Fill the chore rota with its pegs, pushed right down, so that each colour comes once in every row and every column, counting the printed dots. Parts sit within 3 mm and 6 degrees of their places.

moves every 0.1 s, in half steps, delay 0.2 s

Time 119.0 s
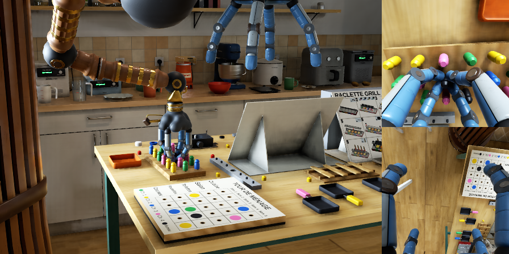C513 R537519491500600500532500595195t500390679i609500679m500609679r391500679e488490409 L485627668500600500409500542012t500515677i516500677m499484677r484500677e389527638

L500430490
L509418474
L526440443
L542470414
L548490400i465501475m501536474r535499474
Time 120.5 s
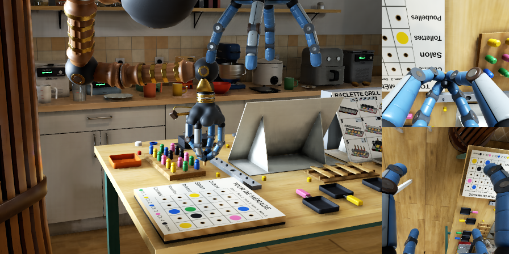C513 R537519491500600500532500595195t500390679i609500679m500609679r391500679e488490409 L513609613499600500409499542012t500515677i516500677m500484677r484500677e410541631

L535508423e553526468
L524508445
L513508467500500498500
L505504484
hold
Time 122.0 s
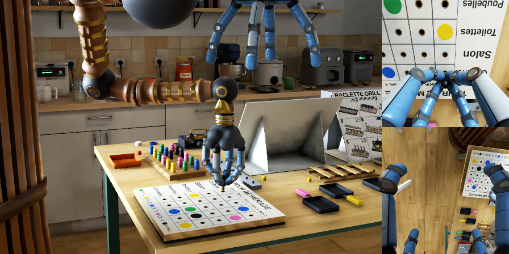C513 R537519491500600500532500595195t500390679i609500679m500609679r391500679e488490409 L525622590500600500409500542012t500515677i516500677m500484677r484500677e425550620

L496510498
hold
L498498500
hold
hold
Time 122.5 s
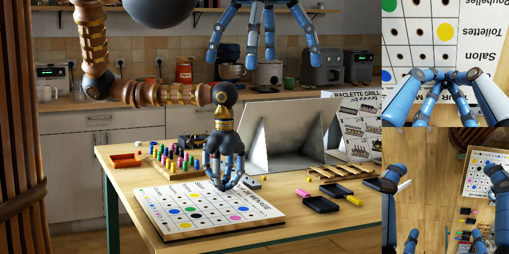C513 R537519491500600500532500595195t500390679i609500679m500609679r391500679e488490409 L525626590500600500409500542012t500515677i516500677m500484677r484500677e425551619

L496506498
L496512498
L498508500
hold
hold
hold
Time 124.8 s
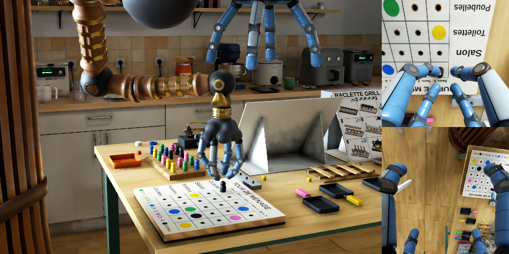C513 R537519491500600500532500595195t500390679i609500679m500609679r391500679e488489409 L523616595500600500409500542037t500528679i529500679m500472679r472500679e423548623

L448496592
L448498592
L448498590
L448498590
L448498592e455462526
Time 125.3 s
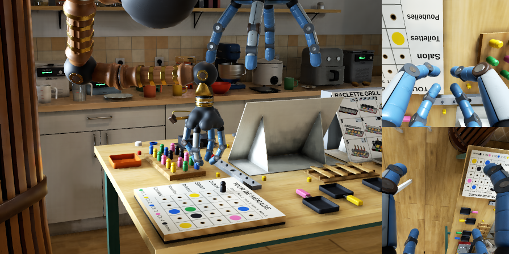C513 R537519491500600500532500595195t500390679i609500679m500609679r391500679e488490409 L510613619500600500409500542037t500528679i529500679m500472679r472500679e407540632

L448500592e457462526
L448500592
L452504586
L457510576
L465514559
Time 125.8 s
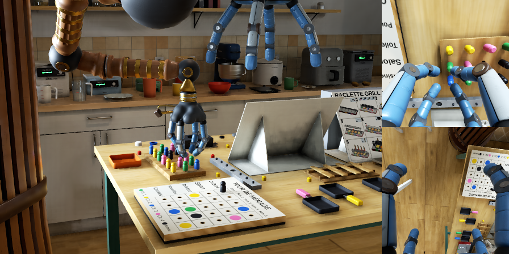C513 R537519491500600500532500595195t500390679i609500679m500609679r391500679e488490409 L496613645500600500409500542037t500528679i529500679m500472679r472500679e394530638

L476514537
L487510519
hold
hold
hold
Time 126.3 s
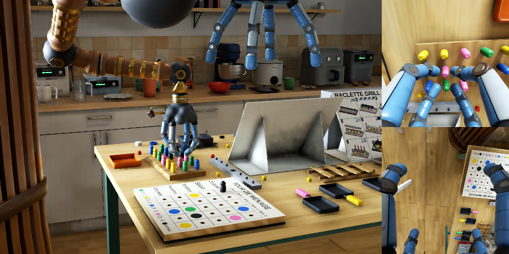C513 R537519491500600500532500595195t500390679i609500679m500609679r391500679e488490409 L490617656500600500409500542037t500528679i529500679m500472679r472500679e389526640

hold
L496526500
L498550498
L498548498
L498530498
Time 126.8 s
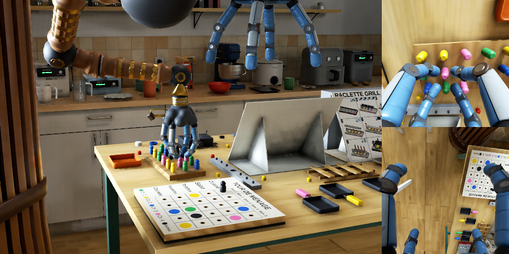C513 R537519491500600500532500595195t500390679i609500679m500609679r391500679e488490409 L490621656500600500409500542037t500528679i529500679m500472679r472500679e389527639

L496512498
hold
hold
hold
Lt500498500i497500500m500502500r503500500
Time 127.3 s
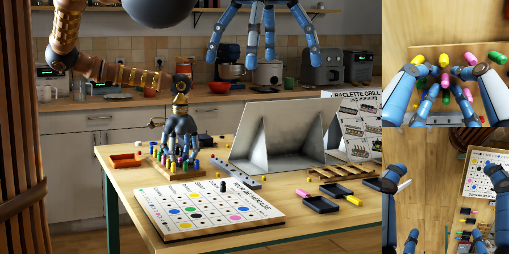C513 R537519491500600500532500595195t500390679i609500679m500609679r391500679e488490409 L490627656500600500409500542037t500528679i529500679m500472679r472500679e391529637

Lt500492500i491500500m500508500r508500500
Lt500488500i488500500m500511500r512500500
Lt500489500i489500500m500511500r511500500
L498498498t500493497i488500494m500511495r512500494
Lt500486491i477500485m500523486r523500485
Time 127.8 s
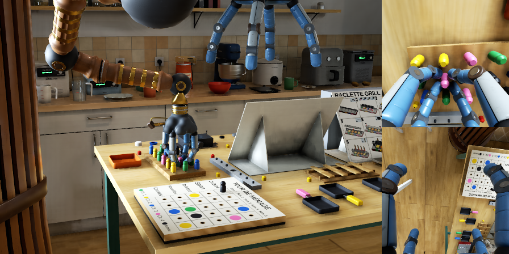C513 R537519491500600500532500595195t500390679i609500679m500609679r391500679e488490409 L490627656500600500409500542019t500518679i520500680m500480679r480500680e391529637

L498496498t500482488i472500481m500527481r528500481
L498478500t500481488i472500481m501527482r528499481
L498454498t500479486i468500477m501531478r532499477
L500430490t500478486i467501477m501532478r533499477
L509418474i467501476m501532477r533499476
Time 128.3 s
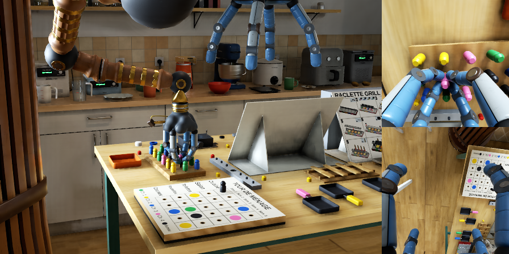C513 R537519491500600500532500595195t500390679i609500679m500609679r391500679e488490409 L490624656500600500409500542012t500515677i516500678m499483677r484501678e391529638

L524438445t500478485m501533476
L540468416
L548490400
L550498400
L548500400
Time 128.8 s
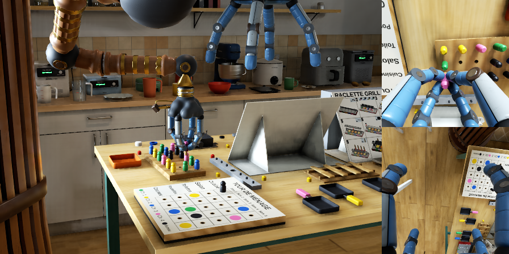C513 R537519491500600500532500595195t500390679i609500679m500609679r391500679e488490409 L497609643500600500409500542012t500515677i516500678m499484677r484501678e392528639

L546498400i466501476r534498476
L544498400
L544498402e565536477
L546498402e567536473
L548498402e570538465
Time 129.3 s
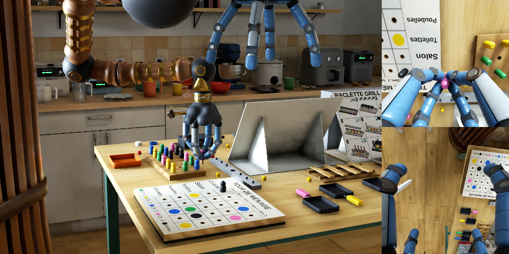C513 R537519491500600500532500595195t500390679i609500679m500609679r391500679e488490409 L511610616500600500409500542012t500515677i516500678m499483677r484501678e406538634

L548498400e570538457
L546500402
L540504412
L533508423
L524508445
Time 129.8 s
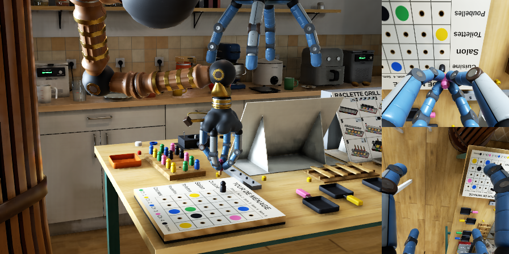C513 R537519491500600500532500595195t500390679i609500679m500609679r391500679e488489409 L524610589499600500409499542012t500515677i516500678m499483677r484501678e424548624

L513508467
L505504484
hold
hold
hold
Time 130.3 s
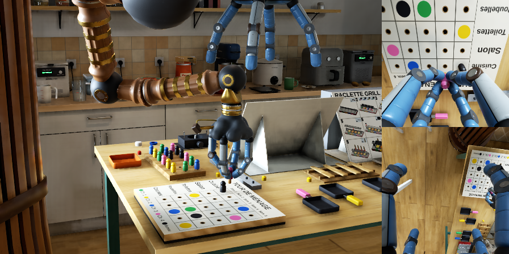C513 R537519491500600500532500595195t500390679i609500679m500609679r391500679e488490409 L529612579499600500409499542012t500515677i516500678m499483677r484501678e432553615

L498520500
L498540500
L498544500
L496536500e502500500
L496526500i467502476m502533476r534497476e504498502
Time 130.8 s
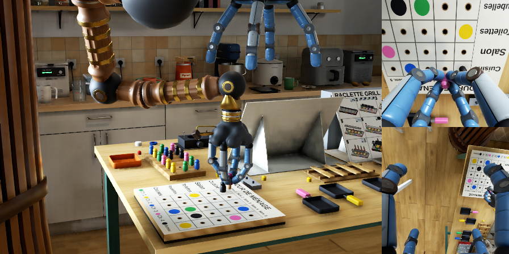C513 R537519491500600500532500595195t500390679i609500679m500609679r391500679e488490409 L529618579499600500409500542012t500515677i516500678m499483677r484501678e432553615

L498518500
L498516498
L496516498
hold
L498500500
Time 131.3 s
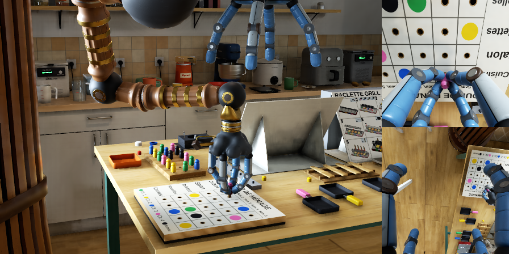C513 R537519491500600500532500595195t500390679i609500679m500609679r391500679e488489409 L529625579500600500409500542012t500515677i516500678m500483677r484501678e431553615

hold
hold
L496506498
L496512498
L498510500
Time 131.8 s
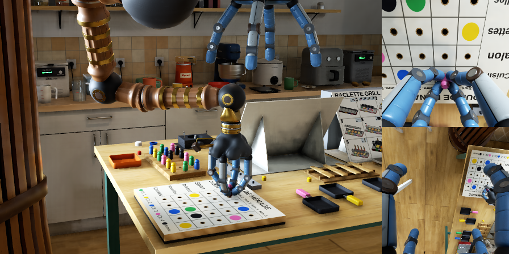C513 R537519491500600500532500595195t500390679i609500679m500609679r391500679e488489409 L529626579500600500409500542012t500515677i516500678m500483677r484501678e431553615

hold
Li466502476m501534475
hold
Lt500483490i474502483m501527483r526498483
Lt500494497i490501495m500510495r510499495
Lt500501500i501500500m500499500r499500500
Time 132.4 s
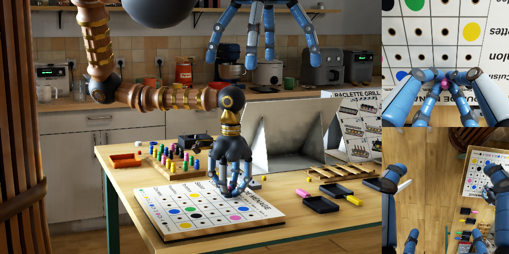C513 R537519491500600500532500595195t500390679i609500679m500609679r391500679e488489409 L529627579500600500409500542012t500515677i516500678m500483677r484501678e431553615

Li501500500m500499500
Lt500501499i501500499m500499499r499500499
Lt500502499i501500499m500498499r498500499
Lt500506500i506500500m500494500r494500500
Lt500511501i511500501m500490501r489499501
Lt500508501i512500501m500493501r491499501
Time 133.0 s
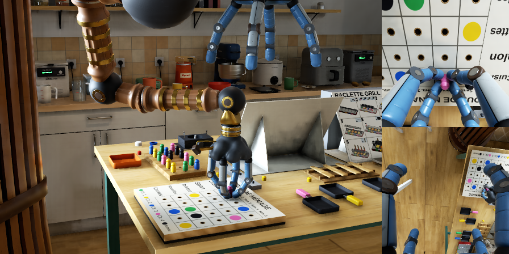C513 R537519491500600500532500595195t500390679i609500679m500609679r391500679e488489409 L529628579500600500409500542018t500518677i519500678m500481677r482501677e431553614

Lt500506501i511500501m500494501r493499501
L496494498t500503501i508500501m500496501r496500501
L498474498t500502501r497500501
L496452502t500498500i497500499m500503499r503500499
L483438519t500493497i487500495m500511495r511500495
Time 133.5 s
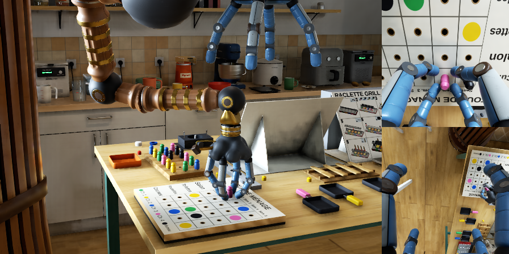C513 R537519491500600500532500595195t500390679i609500679m500609679r391500679e488489409 L529627579500600500409500542038t500529678i532500678m500471678r471500678e431553615

L466438543t500500501i496500500m500501500r501500500
L449456564t500499500i499500500m500501500r501500500e456472552
L439480579t500503502i503500503m500495503r495500503e441464558
L434494585
L434498585
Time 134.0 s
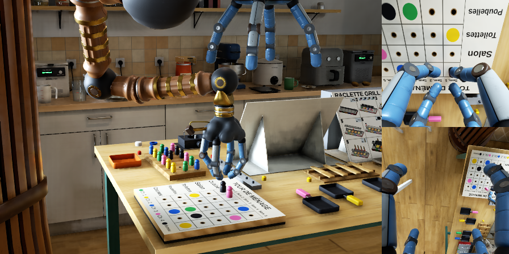C513 R537519491500600500532500595195t500390679i609500679m500609679r391500679e488490409 L523614587501600500409500542032t500527678i527500677m500475677r475500677e424549622

L434498583t500501500
L434498583m500499500
L436498583e435454531
L434500585e437454529
L434500585
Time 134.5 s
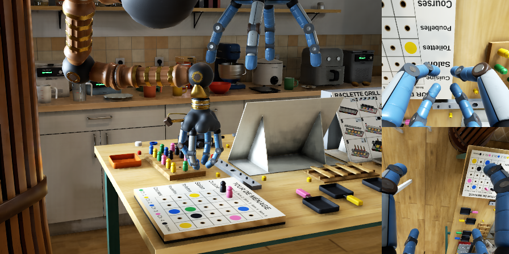C513 R537519491500600500532500595195t500390679i609500679m500609679r391500679e488490409 L506613611500600500409500542037t500528679i529500679m500472679r472500679e404538633

L436500583
L443506576
L449514564
L464516542
L479514527
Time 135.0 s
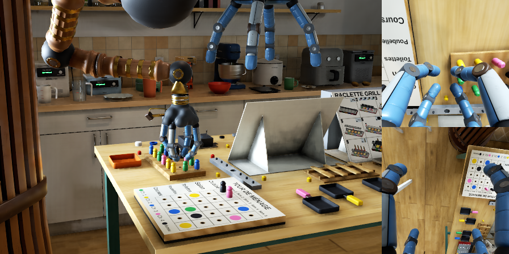C513 R537519491500600500532500595195t500390679i609500679m500609679r391500679e488490409 L490614633500600500409500542037t500528679i529500679m500471679r472500679e387526638

L490506510
L494500502
hold
hold
L498526498
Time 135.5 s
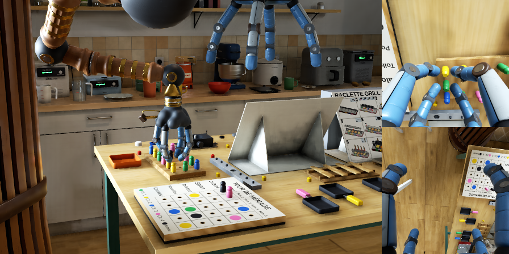C513 R537519491500600500532500595195t500390679i609500679m500609679r391500679e488490409 L484617640500600500409500542037t500528679i529500679m500471679r472500679e383524638

L498550500
L498546498
L498528498
L498512498
hold
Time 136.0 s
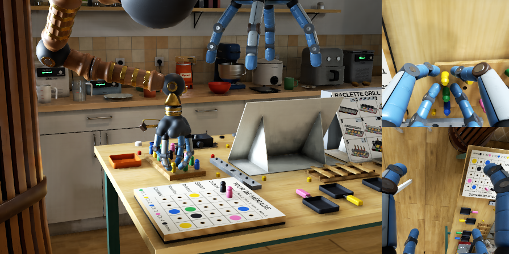C513 R537519491500600500532500595195t500390679i609500679m500609679r391500679e488490409 L485626640500600500409500542037t500528679i529500679m500471679r472500679e384526637

hold
Lt500497500i496500500m500503500r503500500
Lt500491500i491500500m500508500r508500500
Lt500488500i487500500m500512500r512500500
Lt500494499i494500499m500507499r506500499
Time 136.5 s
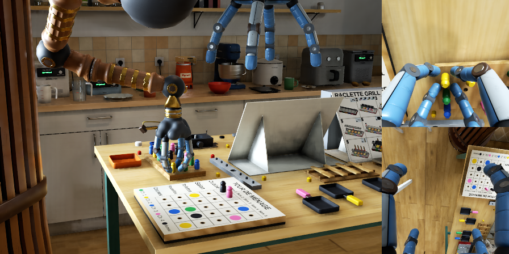C513 R537519491500600500532500595195t500390679i609500679m500609679r391500679e488490409 L485627640500600500409500542034t500527679i527500679m500473679r473500679e384527636

Lt500492496i487500493m500512494r512500494
Lt500484491i475500485m500524486r524500486
Lt500477485i466500477m500533477r533500477
Lt500474483i463500473m500536474r537500473
L496496500
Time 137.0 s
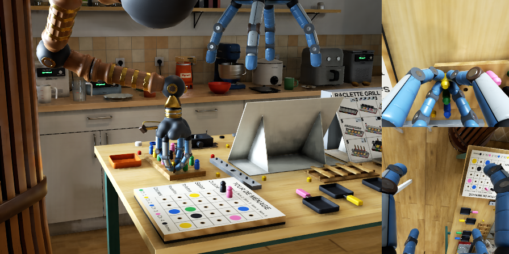C513 R537519491500600500532500595195t500390679i609500679m500609679r391500679e488490409 L485627640500600500409500542013t500516678i516500678m500484677r484500677e384527636

L496478500m501535474
L498454498
L504428490t500476484i465501474m501535475r536500474e499480518
L513416477e504496506
L532438447e526524491
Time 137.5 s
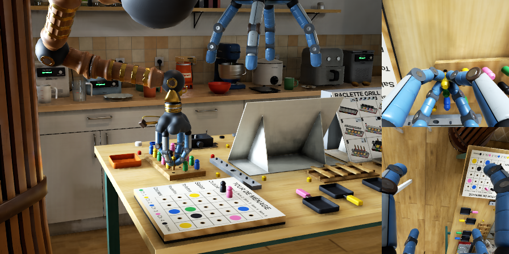C513 R537519491500600500532500595195t500390679i609500679m500609679r391500679e488490409 L485620640500600500409500542012t500515677i516500677m499484677r484500677e383525637

L552472420
L560490409i465500475m501534475r535499474
L562496405
L560500407
L558500406
